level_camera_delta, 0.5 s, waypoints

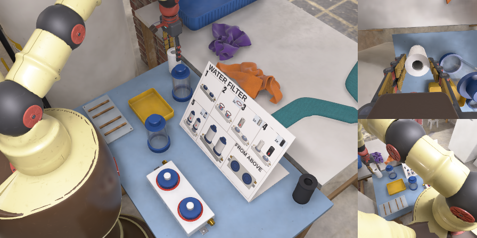R -87 1017 1154, 0 100 0, 56 0 -83, 55. Camera 1134, -5 79 61, 100 6 0

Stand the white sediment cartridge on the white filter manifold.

R500453499500500500490
